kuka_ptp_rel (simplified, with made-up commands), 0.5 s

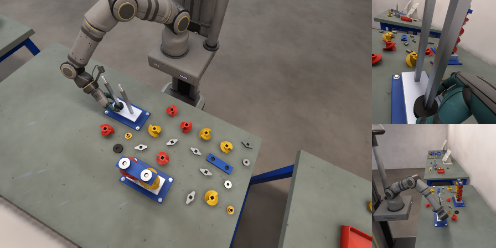R joints 23 53 -10 83 54 75 -95, 464 -90 813, -36 35 -87, 70 71 0, 27, tips 13 11 105, 13 64 106, 5 38 53. Torso joints 515. Base. Camera 707 327 1502, -41 -12 -90, -44 90 8

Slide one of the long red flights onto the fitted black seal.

PTP_REL {A1 1.34, A2 7.24, A3 -0.67, A4 -18.13, A5 3.03, A6 2.56, A7 13.38}
GRIP(35.8)
SET_thumb({thumb_x -0.9, thumb_y -4.4, thumb_z 0.0})
SET_index({index_x 0.0, index_y 7.3, index_z 0.0})
SET_middle({middle_x 0.0, middle_y -1.3, middle_z 9.3})
